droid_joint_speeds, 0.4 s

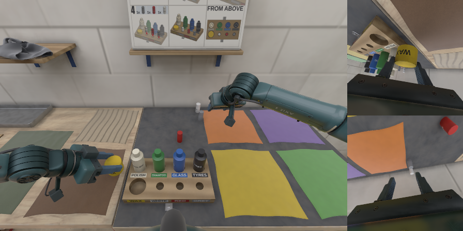R joints 76 42 -77 98 -129 71 -127, 606 -181 1007, 61 6 -79, -9 100 0, 54. L joints 98 78 -125 133 54 -25 23, 396 198 941, 48 -52 -71, 73 68 0, 53. Torso joints 426. Base. Head 0 39. Camera 115 0 1365, 78 0 -63, 0 -100 0

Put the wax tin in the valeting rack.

[0.00, 0.00, 0.00, 0.00, 0.00, 0.00, 0.00, 0.51, -0.31, -0.14, 0.13, 0.25, -0.62, -0.12, 0.51, 0.61, 0.000, 0.000, 0.000, 0.000, 0.00, 0.00]
